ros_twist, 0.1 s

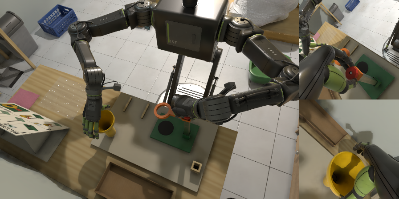R 566 -195 147, 1 1 -100, 98 19 1, 96, tips 15 -29 113, 21 122 113, 4 123 114, -13 123 111, -29 119 90. L 441 146 248, 0 0 -100, 33 94 0, 25, tips 15 -25 124, 24 -65 125, 6 -66 125, -10 -43 56, -22 -41 51. Base. Camera 777 244 947, -42 -31 -85, -42 90 -12

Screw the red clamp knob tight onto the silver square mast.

right_twist: {linear: {x: 0.000, y: 0.000, z: 0.000}, angular: {x: 0.00, y: 0.00, z: 0.00}}
right_gripper: {position: 0.096}
right_thumb: {thumb_x: 0.000, thumb_y: 0.000, thumb_z: 0.000}
right_index: {index_x: 0.000, index_y: 0.000, index_z: 0.000}
right_middle: {middle_x: 0.000, middle_y: 0.000, middle_z: 0.000}
right_ring: {ring_x: 0.000, ring_y: 0.000, ring_z: 0.000}
right_little: {little_x: 0.000, little_y: 0.000, little_z: 0.000}
left_twist: {linear: {x: 0.005, y: -0.005, z: -0.001}, angular: {x: 0.00, y: 0.00, z: 0.22}}
left_gripper: {position: 0.011}
left_thumb: {thumb_x: -0.003, thumb_y: 0.069, thumb_z: 0.020}
left_index: {index_x: 0.007, index_y: -0.043, index_z: 0.014}
left_middle: {middle_x: 0.000, middle_y: -0.027, middle_z: 0.011}
left_ring: {ring_x: 0.000, ring_y: 0.000, ring_z: 0.000}
left_little: {little_x: 0.000, little_y: 0.000, little_z: 0.000}
cmd_vel: {linear: {x: 0.000, y: 0.000}, angular: {z: 0.00}}
